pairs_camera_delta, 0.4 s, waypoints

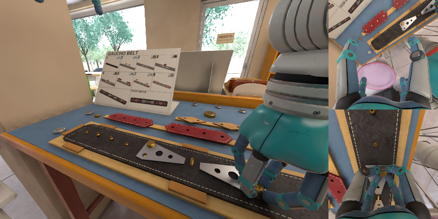R 144 115 167, 0 92 39, -92 16 -37, 15, tips 0 -13 124, 14 0 123, 0 15 124, -14 0 124. L -172 -214 197, 0 92 38, 98 7 -18, 126, tips 0 73 123, 73 0 123, 0 -73 123, -73 0 123. Base. Camera 1060, 0 -92 -38

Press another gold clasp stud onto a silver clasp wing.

R: position x=+4 y=-28 z=-9 rotation rx=-0.1 ry=+0.0 rz=+0.0 grip=+9 thumb thumb_x=+0 thumb_y=-7 thumb_z=+0 index index_x=+7 index_y=+0 index_z=+0 middle middle_x=+0 middle_y=+6 middle_z=+0 ring ring_x=-6 ring_y=+0 ring_z=+0 | L: position x=+0 y=+0 z=+0 | base forward=+0 left=+0 turn_left=+0.0
